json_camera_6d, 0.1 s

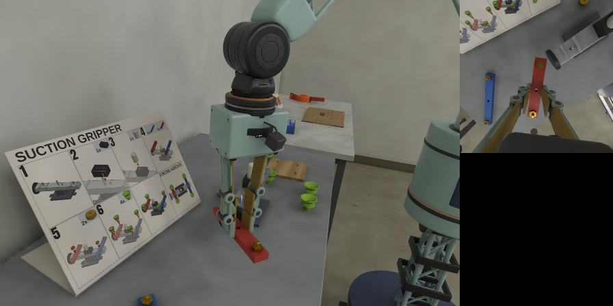R 18 142 625, -7 92 38, 88 -12 46, 31. Base. Camera 500, 6 -92 -38
{"arm": {"position": [0.018, 0.142, 0.625], "rotation": [-0.469, -0.363, 0.805, 0.880, -0.120, 0.459], "gripper": 0.031}, "base": [0.000, 0.000, 0.000]}

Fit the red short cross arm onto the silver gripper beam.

{"arm": {"position": [0.022, 0.110, 0.655], "rotation": [-0.648, -0.323, 0.689, 0.759, -0.201, 0.619], "gripper": 0.021}, "base": [0.000, 0.000, 0.000]}
